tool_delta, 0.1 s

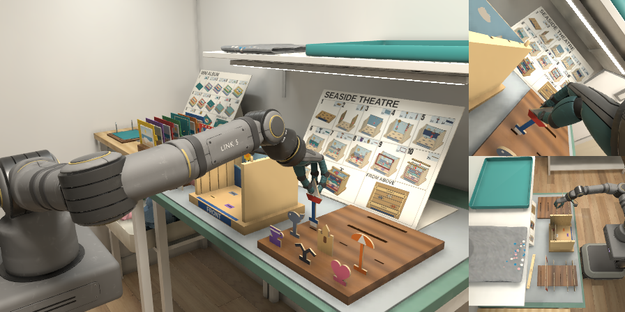R 159 325 813, 19 97 13, 79 -23 56, 0, tips 13 36 103, 17 47 106, 3 47 105. Base. Camera 445, -1 29 96, 100 2 0

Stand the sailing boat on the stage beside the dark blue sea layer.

R501503489t501511495i500491497m500496498
